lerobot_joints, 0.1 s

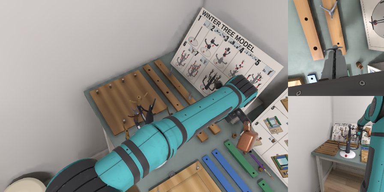R joints 51 8 99 8 72 96, 505 -507 72, 12 7 -99, 51 -86 0, 3. Base. Camera 16 -215 925, 58 -1 -81, -2 -100 0
{"j1.pos": 51.3, "j2.pos": 8.0, "j3.pos": 99.1, "j4.pos": 8.2, "j5.pos": 71.6, "j6.pos": 95.7, "grip.pos": 3, "forward.pos": 0.0, "left.pos": 0.0, "turn_left.pos": 0.0}

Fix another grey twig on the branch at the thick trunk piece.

{"j1.pos": 49.8, "j2.pos": 3.7, "j3.pos": 99.5, "j4.pos": 8.0, "j5.pos": 75.3, "j6.pos": 98.3, "grip.pos": 0, "forward.pos": 0.0, "left.pos": 0.0, "turn_left.pos": 0.0}
